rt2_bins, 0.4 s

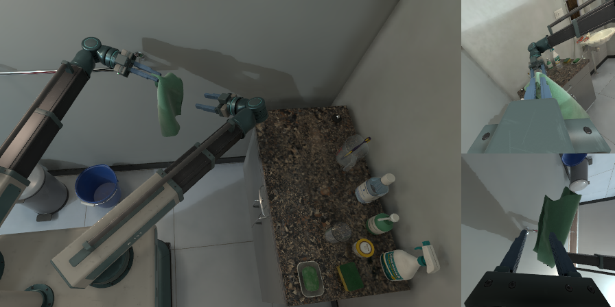R 577 -482 1184, 54 70 -47, -79 62 0, 48. L 621 -326 1276, -47 -88 -8, -80 46 -39, 8. Camera -75 -442 2075, 43 -12 -90, -12 -99 7

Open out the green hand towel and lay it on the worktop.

0 128 128 128 128 128 128 104 128 128 128 102 80 127 242
